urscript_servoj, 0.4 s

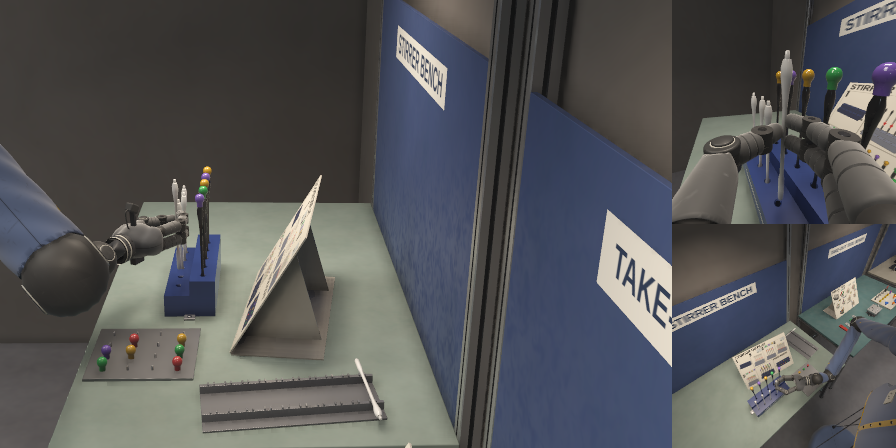R joints 44 47 -106 119 48 -11 128, 632 10 192, 73 68 0, 68 -73 0, 0, tips 0 -12 176, 15 10 178, -15 11 178. Torso joints 912. Base. Camera 269 -1818 866, 36 87 -34, 93 -37 3
servoj([0.7628, 0.8230, -1.8433, 2.0842, 0.8408, -0.1905, 2.2324])
rq_move(255)
set_thumb([0.000, -0.012, 0.176])
set_index([0.015, 0.010, 0.178])
set_middle([-0.015, 0.011, 0.178])
set_torso([0.912])
set_base([0.000, 0.000, 0.0000])

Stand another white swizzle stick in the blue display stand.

servoj([0.7626, 0.8050, -1.8337, 2.0666, 0.8329, -0.1972, 2.2448])
rq_move(254)
set_thumb([0.000, 0.004, 0.168])
set_index([0.015, -0.003, 0.172])
set_middle([-0.015, -0.002, 0.172])
set_base([0.000, 0.000, 0.0007])
